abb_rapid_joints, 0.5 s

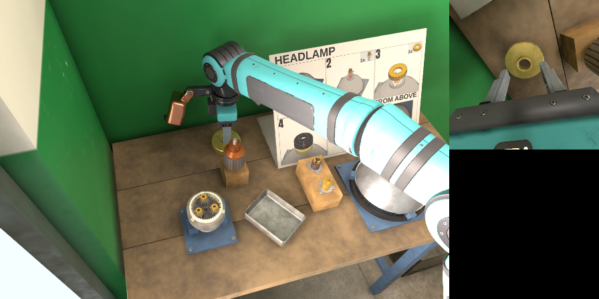R joints 0 21 83 0 76 -54, 863 8 60, 0 0 -100, -82 57 0, 56. Camera 368 414 813, 47 -38 -80, -64 -77 -1
MoveAbsJ [-0.5,21.1,83.0,0.2,75.8,-54.5], vmax, fine, tool0;
g_MoveTo 55.7;

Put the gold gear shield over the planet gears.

MoveAbsJ [-0.3,21.5,85.5,0.2,72.9,-54.6], vmax, fine, tool0;
